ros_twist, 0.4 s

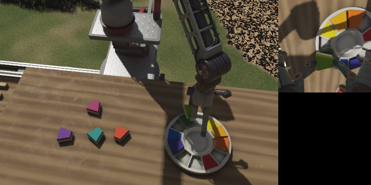R 751 383 926, 0 0 -100, 100 1 0, 126, tips 18 -98 131, 18 104 128, -18 29 148, -18 -29 147. Camera 1249 227 1716, -57 -7 -82, -12 99 0

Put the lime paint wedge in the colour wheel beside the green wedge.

twist: {linear: {x: 0.007, y: 0.082, z: -0.060}, angular: {x: 0.00, y: 0.00, z: -0.17}}
gripper: {position: 0.126}
thumb: {thumb_x: 0.000, thumb_y: 0.000, thumb_z: 0.000}
index: {index_x: 0.000, index_y: 0.000, index_z: 0.000}
middle: {middle_x: 0.000, middle_y: 0.000, middle_z: 0.000}
ring: {ring_x: 0.000, ring_y: 0.000, ring_z: 0.000}
